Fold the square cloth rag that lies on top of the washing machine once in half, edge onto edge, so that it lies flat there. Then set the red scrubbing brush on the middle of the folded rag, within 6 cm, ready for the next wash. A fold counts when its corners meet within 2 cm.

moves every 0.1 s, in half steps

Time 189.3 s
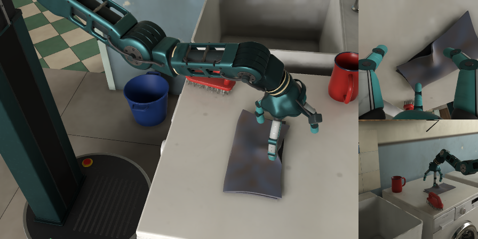C545 R547689418505600502401506491127t500420653i559534653m442533653e470641448

hold
R500514502
R500526502
R502532502
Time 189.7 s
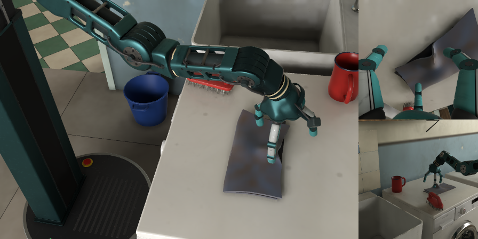C545 R547693419505600502401506491127t500420653i559534653m442533653e469642448

R502530502498500500500
R500528502
R500522500
R500514500
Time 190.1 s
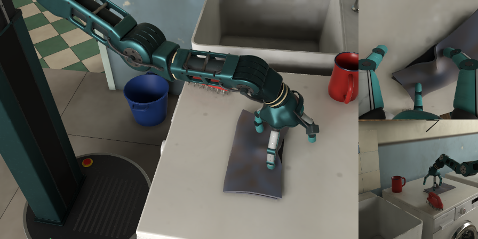C545 R547699419505600501401506491127t500420653i559534653m442533653e469643449

R500508500
hold
hold
hold
R500504500498500500500
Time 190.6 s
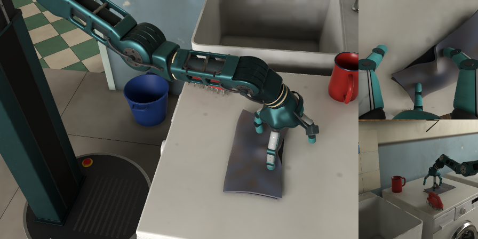C545 R547699419505600501401506491127t500420653i559534653m442534653e469643449

hold
hold
hold
Ri506504500m494504500
hold
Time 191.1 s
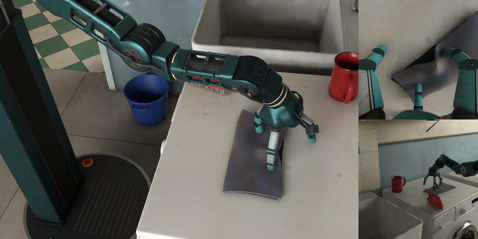C545 R547699419506600500401506491131t500420653i561535653m439535653e469644449

Ri506504500m494504500
Ri506503500m494503500
Rm495503500
hold
Rm497502499
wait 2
Ri504503500m496502500
hold
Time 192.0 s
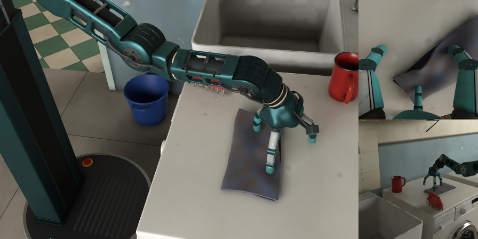C545 R547699419506600500401506491143t500419653i570540653m433539654e469644449

Ri505503499m496502500
Rm495503499
Rm494503499
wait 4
R500502502
hold
hold
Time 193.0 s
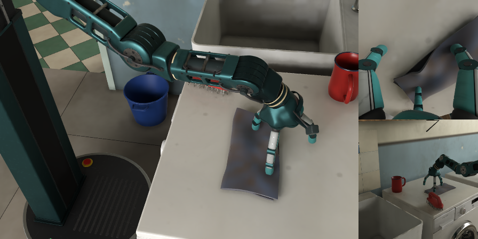C545 R547699419505600500401505491148t500419653i572542653m428541653e469644449

hold
R500500500
hold
R500500500500500500500
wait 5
R500500500
R500498500
R500496500
R500492500
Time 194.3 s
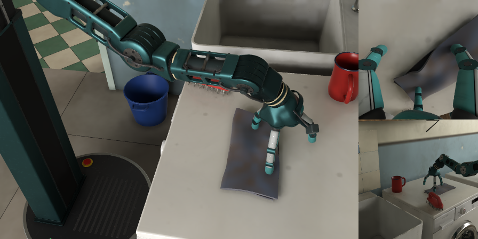C545 R547698419505600500401505491148t500419653i573542653m427542653e469644449

R500488500
R500488500
R500490500
R502490500
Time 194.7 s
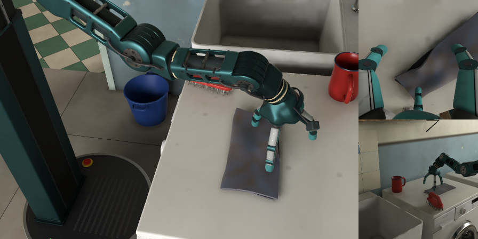C545 R547696419505600500401505491148t500419653i573542652m427542653e469644449

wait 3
Ri497498500m502499499
hold
Ri496498500m502499500
Ri496497500m505497500
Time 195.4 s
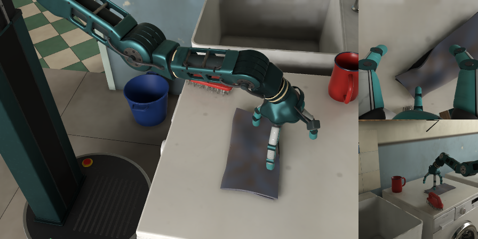C545 R547695419505600500401505491144t500419653i569540653m429541652e469643449

Ri495497500m505497501
Ri495497500m505497500
Ri494497500m505497500
Ri494497500m505497500
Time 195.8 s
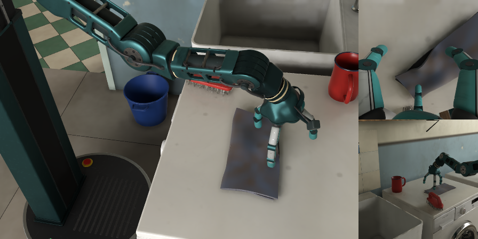C545 R547695419505600500401505491133t500420653i562536653m437536653e469643449

Rm506497500
hold
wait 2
R505498503500510500500
R513498505500520500500
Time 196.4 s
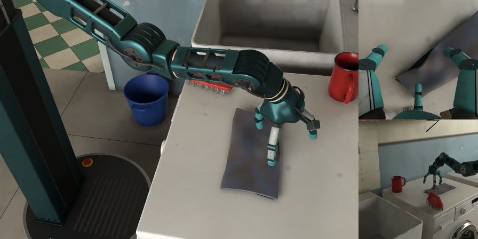C545 R548695419505600500400505493128t500420653i559534653m441534653e469643449

R517498506500524500500
R515500505500522500500
R513504505500520500500
R513510505500518500500
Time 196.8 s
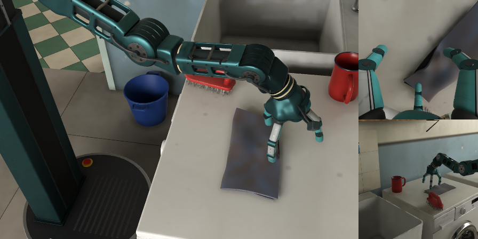C545 R551696420505600500401505510128t500420653i559534653m441534653e471641451

R508516502
R502520500500504500500
R500516500
R500510500
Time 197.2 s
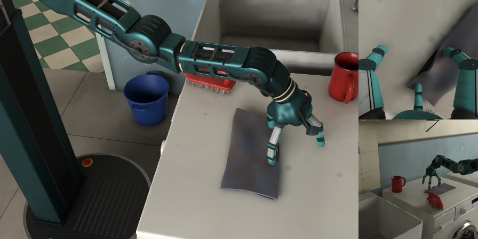C545 R552699420505600500401505515128t500420653i559534653m441534653e472640452

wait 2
Ri505503500m495503500
Ri503502501m497502501
Ri503502501m497502501
Ri504502501m496502501
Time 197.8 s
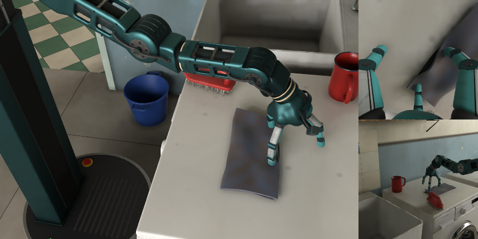C545 R552699421505600499401505515131t500420653i561535654m438536654e472640452

Ri505503500m495503500
Ri506503500m494503500
Ri507504499m493504499
Ri507504499m493504499
Ri507504499m493504498
Ri507504498m494503498
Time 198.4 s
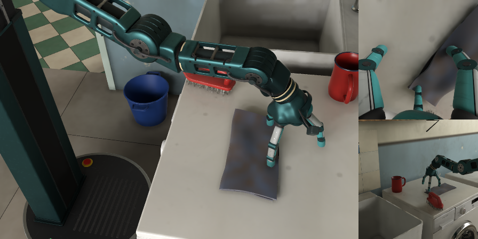C545 R552699421505600499401505515141t500419653i566538654m431540654e473640452

Ri507504498
hold
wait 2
R498498500
R498492500
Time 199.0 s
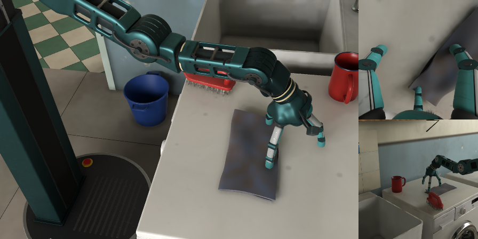C545 R552699420505600499401505515147t500419653i571541653m428541653e472640452

R500488500
R500484500
R500484500
R500488500
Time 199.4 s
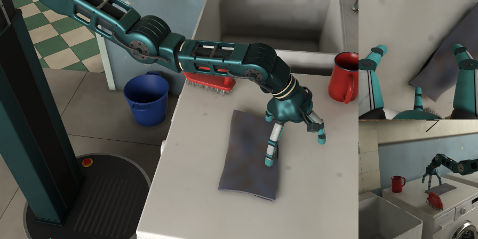C545 R552696420505600500401505515148t500419653i573542652m427542652e472641452

R500490500
R500494500
R500498500
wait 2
R500498500
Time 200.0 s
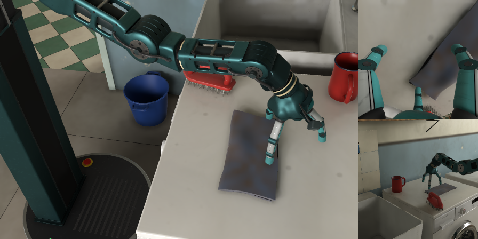C545 R552695420505600500401505515148t500419653i573542652m427542652e472640452

R500492500e500494500
R500480500e500482500
R500468500e500468500
R500456500e500462500
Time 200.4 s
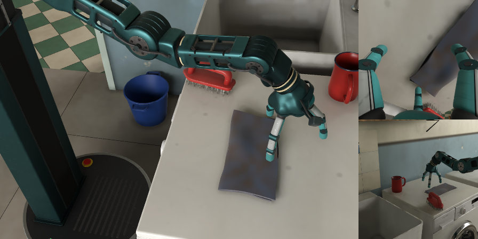C545 R552691420505600500401505515148t500419653i573542652m427542652e472637452

R500452500e500462500
R500456500e500464500
R500464500e498464500
R500466500e498464500
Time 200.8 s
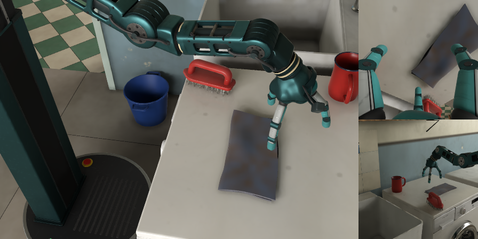C545 R552681420505600500401505515148t500419653i573542652m427542652e472628452

R500464500e498464500
R500464502e498464500
R500462500e498462500
R500464500e498462500
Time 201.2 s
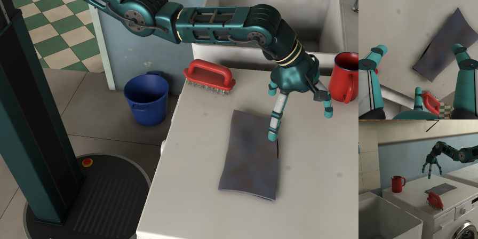C545 R552673420505600500401505515148t500419653i573542652m427542652e472621452

R500464500e498462500
R500464500e498462500
R500462500e498462500
R500462500e498464500
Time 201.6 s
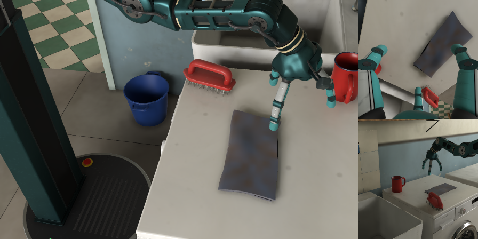C545 R552665420505600500401505515148t500419653i573542652m427542652e472612452

R500464500e498464500
R500474500e498464500
R500488500e498476500
Re498490500
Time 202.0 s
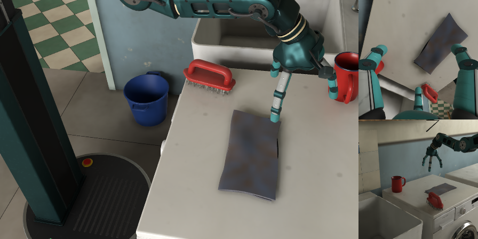C545 R552659420505600500401505515148t500419653i573542652m427542652e472605452

hold
R500498500
hold
R498498502t500503500i498499500m502499500
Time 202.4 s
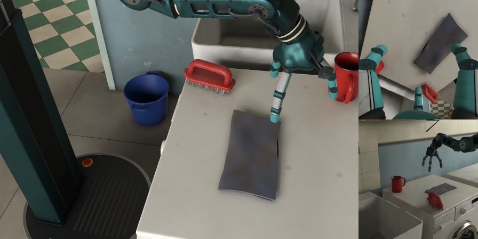C545 R552660420505600500401505515148t500419653i573542652m427542652e472605452

R486502518500490500500t500508500i493496500m507496500
R471508539500476500500t500512500i489494500m511494500
R457512560500466502500i490494500m510494500
R448514573500460502500t500506500i490494500m510494500
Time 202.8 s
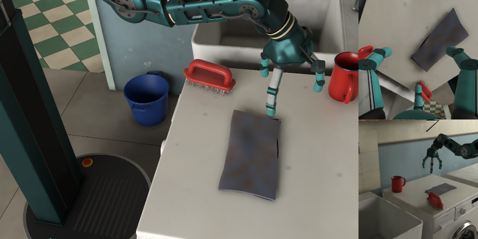C545 R547661428505600500400505500125t500431653i562536653m438536653e467616455

R443516578500456502500t500503500i490494500m510494500
R441516578499456504500t500503500i490494500m510494500
R441514578499456504500t500505500i490494500m510494500
R443516578501454504500t500507500i490494500m510494500
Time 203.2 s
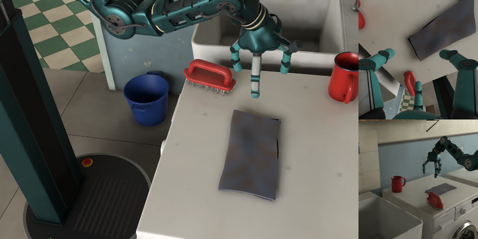C545 R534664444504600500405504468104t500436653i550529653m450529652e458631463

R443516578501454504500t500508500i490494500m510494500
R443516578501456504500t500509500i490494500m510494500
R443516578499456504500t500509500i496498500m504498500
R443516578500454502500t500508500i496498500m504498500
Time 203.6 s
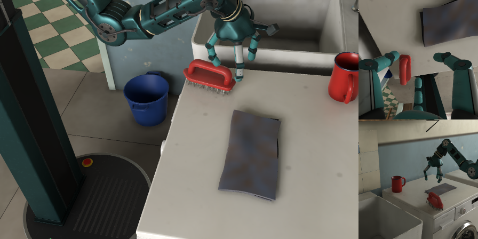C545 R522668461502600500421502439080t500446653i540523653m460523653e450639469

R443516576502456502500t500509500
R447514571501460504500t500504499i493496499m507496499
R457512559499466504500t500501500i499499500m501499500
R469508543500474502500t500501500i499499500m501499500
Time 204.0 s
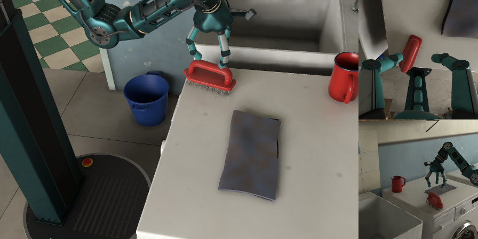C545 R510671476501600499442500418069t500453652i535520652m465520652e443644476

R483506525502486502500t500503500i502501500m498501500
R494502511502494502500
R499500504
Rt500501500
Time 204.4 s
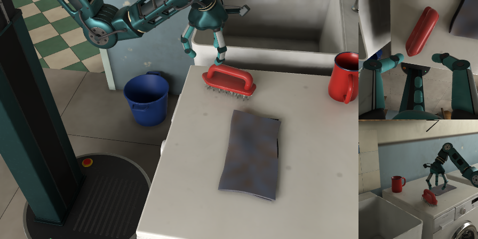C545 R508671479500600500448500414070t500456652i537521652m463521652e442645477

hold
hold
R520506492500498500500
R542512484
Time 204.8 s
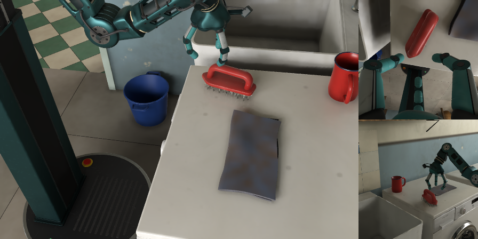C545 R511672478500600500449500414070t500456652i537521652m463521652e444645476

R557518481500498500500
R557522481500496500500
R540536486
R520548492
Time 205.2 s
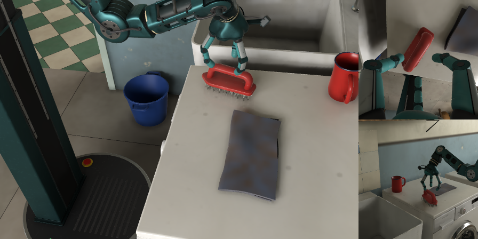C545 R521679475499600500451500413070t500456652i537521652m463521652e451640474

R507544497
R502532498
R500518500
R500510500
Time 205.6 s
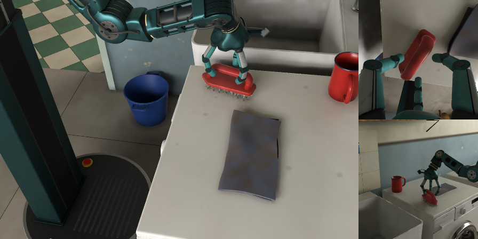C545 R521685475500600500451500413070t500456652i537521652m463521652e450640474

hold
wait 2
Rt500505500i496498500m504498500
hold
Rt500505500i496498500m504498500
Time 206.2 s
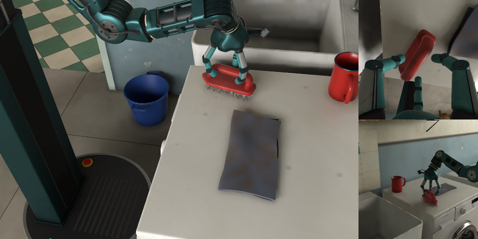C545 R521685475500600500451500413064t500460652i535520652m465520652e450640474

Rt500505500i496498500m504498500
Rt500505500i496498500m504498500
Rt500505500i496498500m504498500
Rt500505500i496498500m504498500
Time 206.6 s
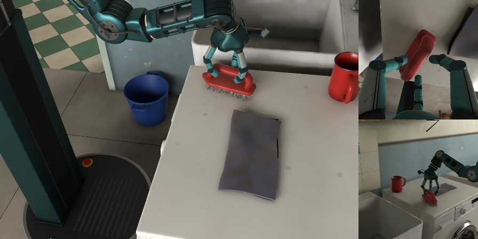C545 R521685475500600500451500413053t500466652i531518652m469518652e450640474

Rt500505500i496498500m504498500
Rt500505500i496498500m504498500
Rt500505500i496498500m504498500
Rt500505500i496498500m504498500
